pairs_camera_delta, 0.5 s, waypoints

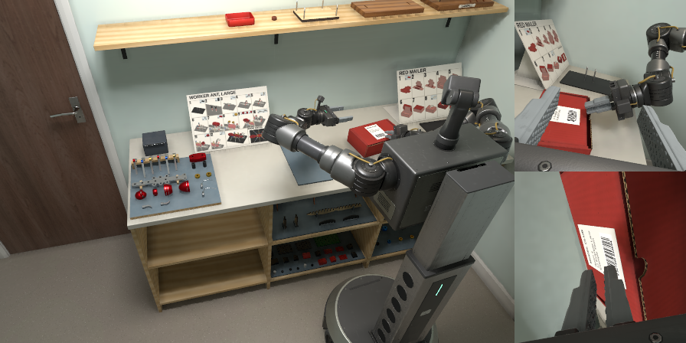R 664 -189 1905, -35 -21 91, 18 94 28, 10. L 408 -270 1735, 95 -16 26, 30 63 -72, 80. Base. Camera 2037, 0 -75 -66

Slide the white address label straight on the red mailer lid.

R: position x=-8 y=-20 z=+0 rotation rx=-3.2 ry=+0.3 rz=-1.6 grip=-10 | L: position x=+1 y=+0 z=+0 rotation rx=-0.6 ry=+0.0 rz=+0.2 | base forward=+0 left=+0 turn_left=+0.0
